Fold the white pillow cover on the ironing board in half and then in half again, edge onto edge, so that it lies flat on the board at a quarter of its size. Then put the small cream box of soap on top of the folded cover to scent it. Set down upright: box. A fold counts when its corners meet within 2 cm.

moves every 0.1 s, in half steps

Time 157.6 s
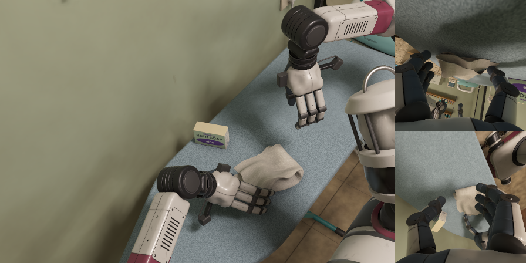C550 R542692423502600495532494406059t500461645i523538647m500538647r477538647e611658452 L506723389561571534435521573110t500565645i523437647m500437647r477438647e450692293

L500504500
hold
hold
L498500500
L498494500
L491492498e500504500
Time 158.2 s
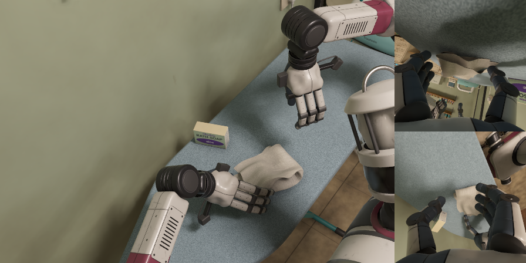C550 R541692423502600495532494406059t500461645i523538647m500538647r477538647e611658452 L506723389562571533436522573111t500566645i523437647m500437647r477438647e450692293

L486494493t500499500
L486500491
L488504495
L493508497
L498510499
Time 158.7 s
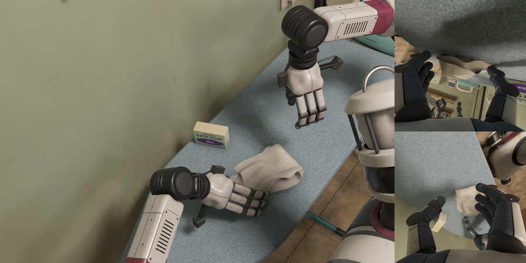C550 R542692423502600495532494406059t500461645i523538647m500538647r477538647e611658452 L503723387562571533436522573110t500565645i523437647m500437647r477438647e450693291

L500508500
hold
L503504497
L505504495
L507504494
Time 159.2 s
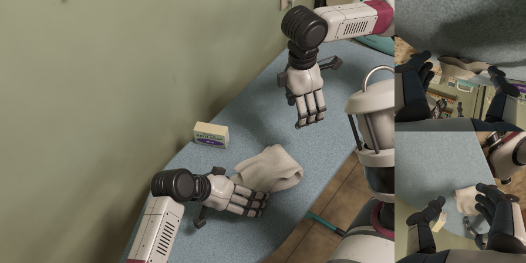C550 R542692423502600495532494406059t500461645i523538647m500538647r477538647e611658452 L503723387562571534435521573111t500566645i523437647m500437647r477438647e450693290

L507504494
L507504494
L509504494t500498501
L509504494t500497501
L509504494t500496501
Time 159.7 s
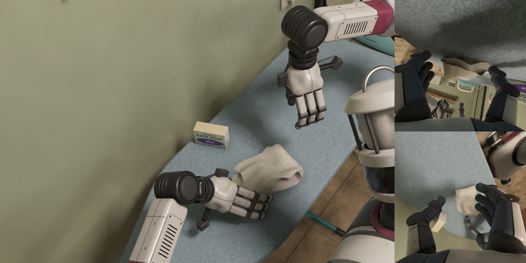C550 R542692423502600495532494406059t500461645i523538647m500538647r477538647e611658452 L505723386561571534435521573112t500567644i523437647m500437647r477438647e450693289

L507504494
L507504494t500495501
L505504495t500495501
Lt500495501
Lt500495501
hold
L502502500
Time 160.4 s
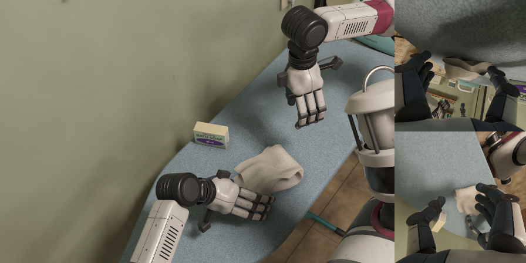C550 R542692423502600495532494406059t500461645i523538647m500538647r477538647e611658452 L506723385561571534435521573110t500565645i523437647m500437647r477438647e450692289

L500498498
L495494497t500496501
L488494493t500498501
L485498487t500502500
L489506490
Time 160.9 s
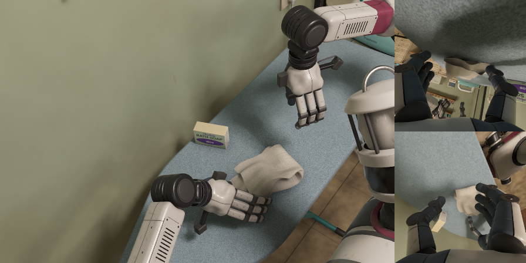C550 R542692423502600495532494406059t500461645i523538647m500538647r477538647e611658452 L503723383562571533435522573107t500562646i523437647m500437647r477438647e450692287

L497510495t500503499
L503508495
L505506495
L506506492
L508504492
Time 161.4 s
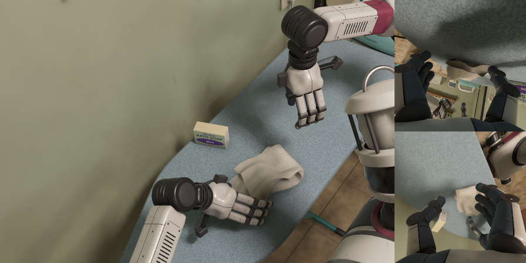C550 R542692423502600495532494406059t500461645i523538647m500538647r477538647e611658452 L504723382562571534436521574111t500566644i523437647m500437647r477438647e449692285

L508504492
L509504494t500498501
Lt500497501
hold
L497502503t500496501
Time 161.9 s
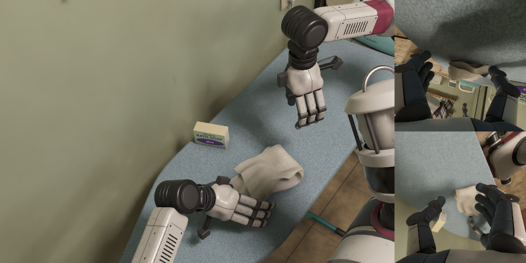C550 R542692423502600495532494406059t500461645i523538647m500538647r477538647e611658452 L505723381562571534435521573112t500567644i523437647m500437647r477438647e449692284

L492498510t500495502
L488498519
L488498526t500498501e502508524
L493502524t500501500e503508522
L502506518t500502499
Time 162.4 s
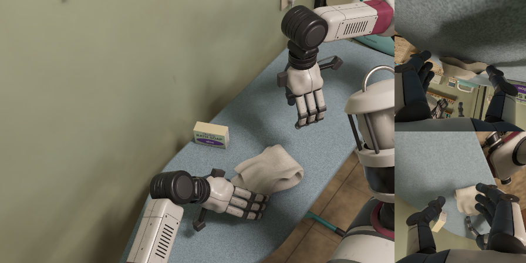C550 R542692423502600495532494406059t500461645i523538647m500538647r477538647e611658452 L503723385562571533436522573108t500563646i523437647m500437647r477438647e450693289

L506506509
L506506501
L507506496
L507506494
L509504494
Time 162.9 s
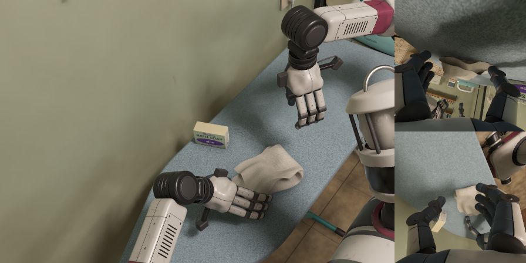C550 R542692423502600495532494406059t500461645i523538647m500538647r477538647e611658452 L504723386561571534435521573112t500567644i523437647m500437647r477438647e450693289

L509504494
L509504494
L508504492t500497501
L508504492t500496501
L508504492
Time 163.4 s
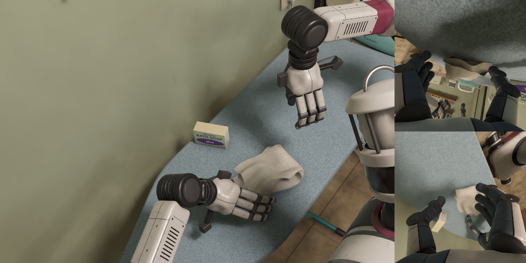C550 R542692423502600495532494406059t500461645i523538647m500538647r477538647e611658452 L506723384561571534435521573112t500567644i523437647m500437647r477438647e450692288

Lt500495501
hold
L498500500t500495502
L492496502t500495502
L485492499t500495501
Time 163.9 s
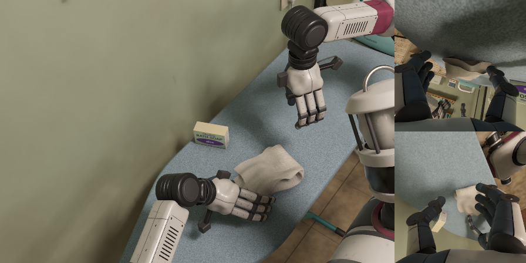C550 R542692423502600495532494406059t500461645i523538647m500538647r477538647e611658452 L505723384562571533435522573108t500563646i523437647m500437647r477438647e450692288

L483492498t500499500
L487494499t500502499
hold
hold
hold
L497504497
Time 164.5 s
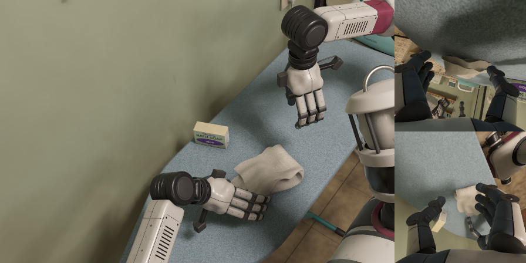C550 R542692423502600495532494406059t500461645i523538647m500538647r477538647e611658452 L503722384562571533436522573109t500564645i523437647m500437647r477438647e450692288

L494508493
L496510493
L499508494
L503504495
L507504494
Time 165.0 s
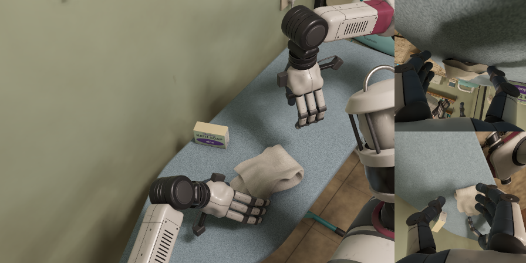C550 R542692423502600495532494406059t500461645i523538647m500538647r477538647e611658452 L503723382562571534435522573110t500565645i523437647m500437647r477438647e450692286

L510502491
L512502489
L512502491t500499501
L510502491
L507502494t500498501
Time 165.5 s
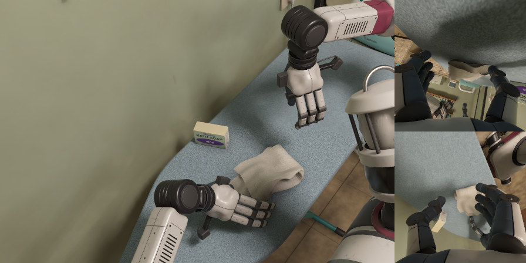C550 R542692423502600495532494406059t500461645i523538647m500538647r477538647e611658452 L505723380562571534435521573112t500567645i523437647m500437647r477438647e450692284

Lt500497501
L502496500
L500488500t500496501
L499486502t500498500
L497492507t500500499
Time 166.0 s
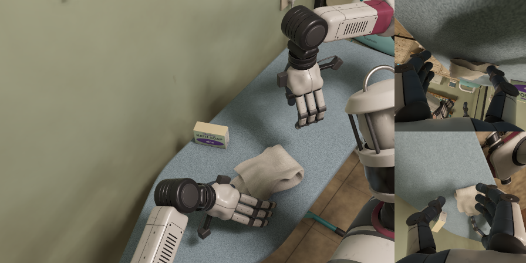C550 R542692423502600495532494406059t500461645i523538647m500538647r477538647e611658452 L506721380562571533435522573109t500564645i523437647m500437647r477438647e450691284

L490498519t500501500e500508518
L483502531t500501500
L487506532
L496510526
L501510514
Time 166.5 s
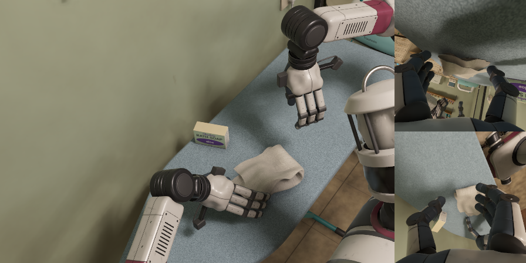C550 R542692423502600495532494406059t500461645i523538647m500538647r477538647e611658452 L503722386562571533436522573110t500564645i523437647m500437647r477438647e450692290

L503510505
L505508497
L508504492
L510504491
L512504491
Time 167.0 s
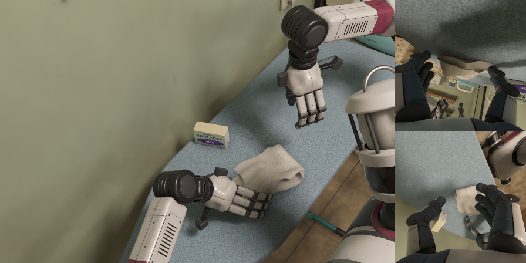C550 R542692423502600495532494406059t500461645i523538647m500538647r477538647e611658452 L505723386562571534435521573111t500566645i523437647m500437647r477438647e450693290

L512502489
L512502489
L510502489t500497501
L510502491
L507502494
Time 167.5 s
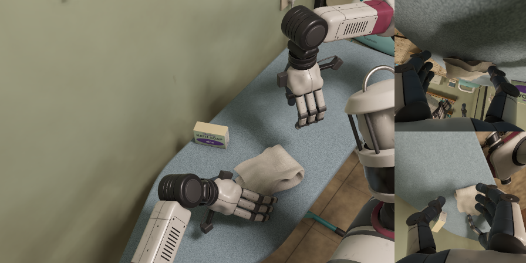C550 R542692423502600495532494406059t500461645i523538647m500538647r477538647e611658452 L507723384562571534435521573111t500566645i523437647m500437647r477438647e450692288

Lt500497500
L501496498t500497500
L501488498
L498486499t500499500
L494490499t500501500
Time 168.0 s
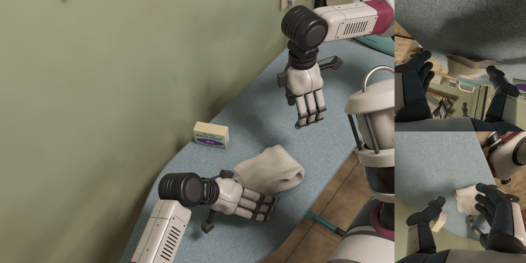C550 R542692423502600495532494406059t500461645i523538647m500538647r477538647e611658452 L507721383562571533435522573108t500563645i523437647m500437647r477438647e450691288

L479496499
L467500500
L475500500t500501500
L490500500
hold
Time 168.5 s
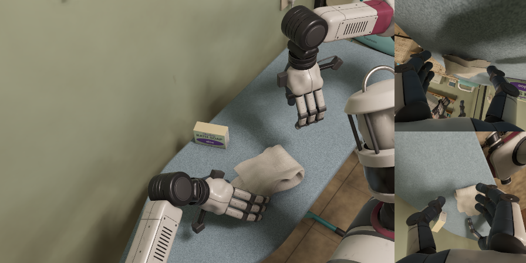C550 R542692423502600495532494406059t500461645i523538647m500538647r477538647e611658452 L503721383562571533436522573109t500564645i523437647m500437647r477438647e450691287

hold
R481508490496494501500 L499498496
R464518478491488504500 L498496492
R445526468487482505500 L497496486
R434532462483478506500 L498494482
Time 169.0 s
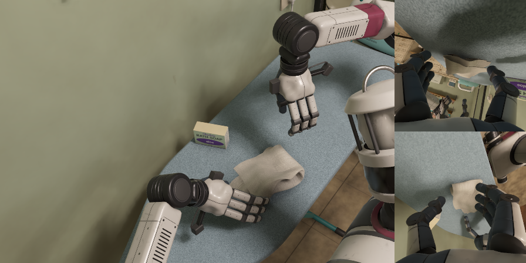C550 R536695420501600491538491408059t500461645i523538647m500538647r477538647e606659452 L502720382562571533435522573110t500565645i523437647m500437647r477438647e449691285

R424536456479476505500e432526498 L499494480
R419538453479474505500e423536496 L499496478
R417540452479472505500 L503498479
R419544451476472504500 L509498477e500508482
R425550452476472502500 L511498479
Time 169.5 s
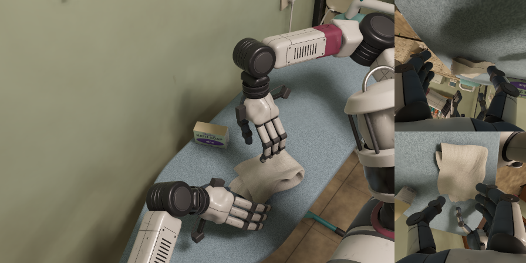C550 R514706406503595470561475425059t500461645i523538647m500538647r477538647e585667450 L503719376562571534435522573110t500565645i523437647m500437647r477438647e449691280

R436558454478474501500 L512502483
R452558462482478502500 L511500485
R469552472486484501500 L509500487
R481538480490488500500 L506500492
R489528486494492499500 L505502495
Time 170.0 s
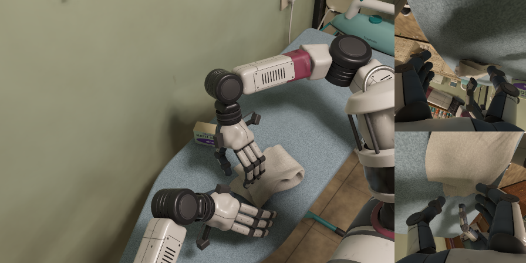C550 R502718397509590457573464441059t500461645i523538647m500538647r477538647e572677446 L505719372562571533435522573110t500565645i523437647m500437647r477438647e449691277

R494514493
R498504499498498500500
hold
L500500500
hold
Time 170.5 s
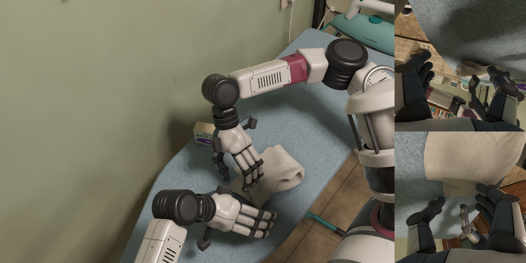C550 R501721395511589455575463445059t500461645i523538647m500538647r477538647e570679445 L506719372562571533436522573110t500565645i523437647m500437647r477438647e449691277

R500506500
R499510496
R501510496
R503506495
R505504495e502508501
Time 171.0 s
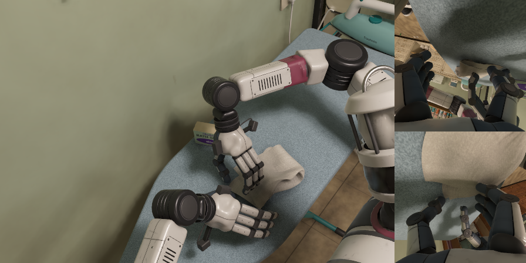C550 R501723395511589455575463445059t500461645i523538647m500538647r477538647e570679445 L506719372562571533436522573110t500565645i523437647m500437647r477438647e449691277

R508502492e505508503
R510502489
R510502489
R510502491
R510502491
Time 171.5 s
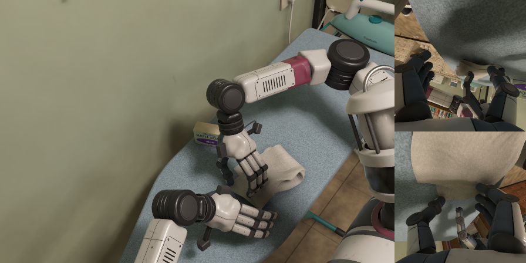C550 R504723392510589455575463444059t500460645i523538647m500538647r477538647e572680446 L506719372562571533436522573110t500565645i523437647m500437647r477438647e450691277

R512502491
R510502489
R507502494
R503502497
hold
hold
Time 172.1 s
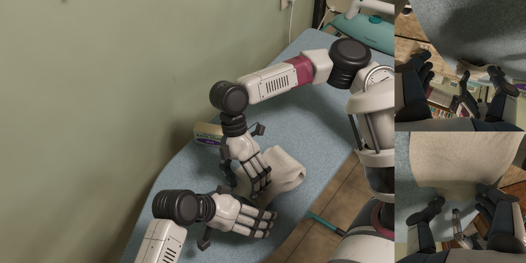C550 R505723391510589455575463445059t500460645i523538647m500538647r477538647e573680446 L506719372562571533436522573110t500565645i523437647m500437647r477438647e450691277

L508502508
L514504517
L517508521
L514510517
L511512512
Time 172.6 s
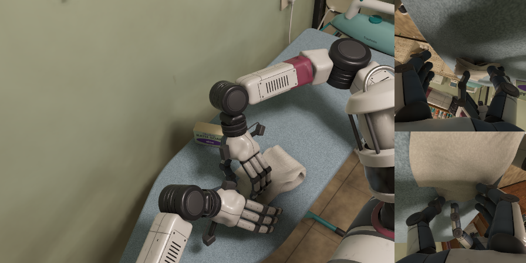C550 R506723391511589455575463445059t500460645i523538647m500538647r477538647e573680446 L509721375562571533436522573110t500565645i523437647m500437647r477438647e449691281

L506512507
L503510503
L502506501
hold
hold
